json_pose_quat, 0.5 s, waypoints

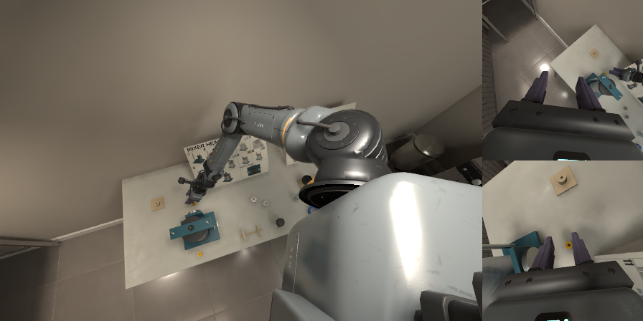R 493 -244 99, 50 29 -81, 29 -94 -16, 36. L 470 197 508, 55 -21 -81, -36 -93 0, 55. Camera 174 -61 1050, 10 -43 -90, -97 -22 0
{"right": {"position": [0.493, -0.244, 0.099], "rotation": [0.119, -0.945, -0.116, -0.281], "gripper": 0.036}, "left": {"position": [0.470, 0.197, 0.508], "rotation": [0.055, 0.934, -0.177, 0.306], "gripper": 0.055}}

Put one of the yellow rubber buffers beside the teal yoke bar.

{"right": {"position": [0.490, -0.239, 0.057], "rotation": [0.087, -0.910, -0.246, -0.322]}}
